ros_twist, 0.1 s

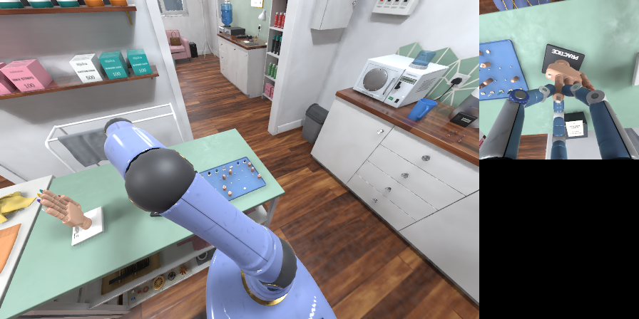R 502 260 207, 2 -1 -100, 60 80 1, 13, tips 0 -15 146, 12 7 146, -14 7 147. Base. Camera 13 117 732, 62 -30 -72, -43 -90 0

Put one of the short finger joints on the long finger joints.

twist: {linear: {x: 0.000, y: 0.000, z: 0.000}, angular: {x: 0.00, y: 0.00, z: 0.00}}
gripper: {position: 0.018}
thumb: {thumb_x: 0.000, thumb_y: -0.017, thumb_z: -0.007}
index: {index_x: 0.017, index_y: 0.007, index_z: -0.006}
middle: {middle_x: -0.016, middle_y: 0.008, middle_z: -0.006}
cmd_vel: {linear: {x: 0.000, y: 0.000}, angular: {z: 0.00}}
